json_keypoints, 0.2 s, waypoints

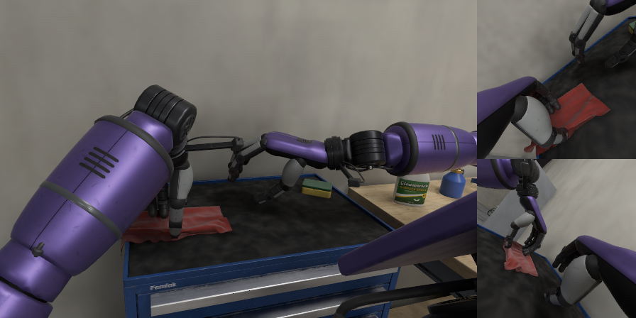R 794 259 71, 33 52 -79, 42 67 62, 70, tips 26 33 218, 37 130 219, 7 130 219, -22 131 213, -48 135 191. L 722 478 29, 4 0 -100, -100 0 -4, 62, tips 26 -38 218, 37 -126 219, 7 -126 219, -22 -127 213, -49 -130 191. Camera 12 541 431, 90 -29 -32, -29 -96 5
{"right": {"points": [753.8, 196.8, 165.7, 774.9, 228.6, 43.2, 812.4, 289.3, 98.9], "thumb": [26.1, 33.4, 217.9], "index": [36.9, 129.9, 219.3], "middle": [7.1, 130.2, 219.0], "ring": [-21.6, 131.5, 212.7], "little": [-48.3, 134.6, 191.4]}, "left": {"points": [718.1, 477.7, 149.3, 681.5, 477.5, 27.9, 763.4, 477.9, 30.9], "thumb": [25.8, -37.9, 218.0], "index": [36.7, -125.9, 219.1], "middle": [6.9, -126.2, 219.2], "ring": [-21.8, -126.6, 213.0], "little": [-48.5, -130.3, 191.3]}}

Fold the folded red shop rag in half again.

{"right": {"points": [753.9, 196.9, 165.5, 775.0, 228.8, 43.1, 812.5, 289.2, 98.6], "thumb": [26.2, 33.9, 217.9], "index": [36.8, 129.6, 219.3], "middle": [7.1, 129.4, 219.0], "ring": [-21.6, 130.7, 212.7], "little": [-48.3, 134.0, 191.4]}, "left": {"points": [716.8, 478.5, 145.2, 681.5, 478.7, 23.3, 763.5, 479.0, 27.3], "thumb": [26.1, -37.8, 218.0], "index": [36.6, -126.0, 219.1], "middle": [6.9, -126.3, 219.2], "ring": [-21.8, -126.7, 213.0], "little": [-48.5, -130.5, 191.3]}}
